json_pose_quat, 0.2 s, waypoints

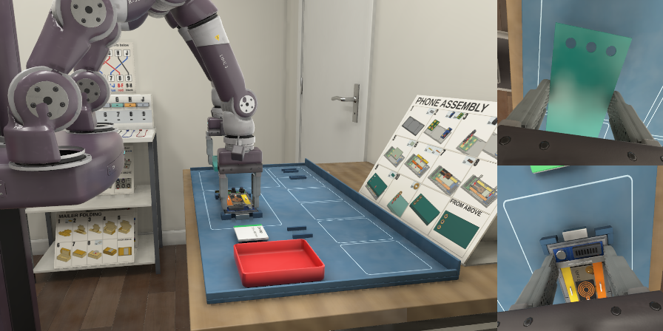R 413 -59 37, 0 0 -100, -100 1 0, 61. L 415 227 77, 0 0 -100, 100 -1 0, 75. Base. Camera 274 -927 324, 18 96 -22, 98 -18 -1
{"right": {"position": [0.413, -0.059, 0.037], "rotation": [0.001, 0.703, -0.711, 0.000], "gripper": 0.061}, "left": {"position": [0.415, 0.227, 0.077], "rotation": [0.001, -0.712, -0.702, 0.000], "gripper": 0.075}, "base": [0.000, 0.000, 0.000]}

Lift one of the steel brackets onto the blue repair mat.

{"right": {"position": [0.413, -0.059, 0.038], "rotation": [0.000, 0.703, -0.711, 0.001], "gripper": 0.051}, "left": {"rotation": [0.002, -0.712, -0.702, 0.000], "gripper": 0.065}}
